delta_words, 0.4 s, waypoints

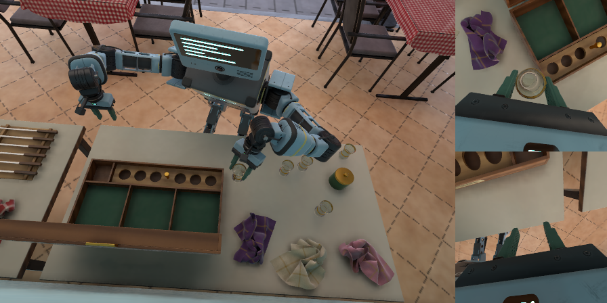R -454 819 625, 0 100 0, -100 0 5, 50. L 92 822 389, -29 91 -31, -73 0 69, 53. Base. Camera 1022, 5 86 50, 100 -6 0

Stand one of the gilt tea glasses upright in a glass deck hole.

R right 0 tipaway 0 L left 89 down 4 away 21 cw 12 close 3
